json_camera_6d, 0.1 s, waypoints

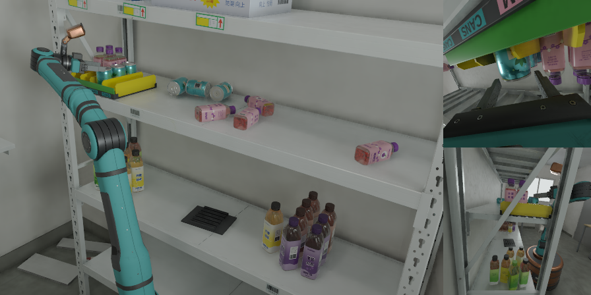R -505 -335 1790, 85 2 52, -48 -37 80, 71. Base. Camera 1043, 5 -92 -40
{"arm": {"position": [-0.505, -0.335, 1.790], "rotation": [-0.207, 0.928, 0.310, -0.477, -0.373, 0.796], "gripper": 0.071}, "base": [0.000, 0.000, 0.000]}

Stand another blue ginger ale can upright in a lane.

{"arm": {"position": [-0.510, -0.352, 1.777], "rotation": [-0.199, 0.929, 0.312, -0.476, -0.370, 0.797], "gripper": 0.071}, "base": [0.000, -0.001, 0.000]}
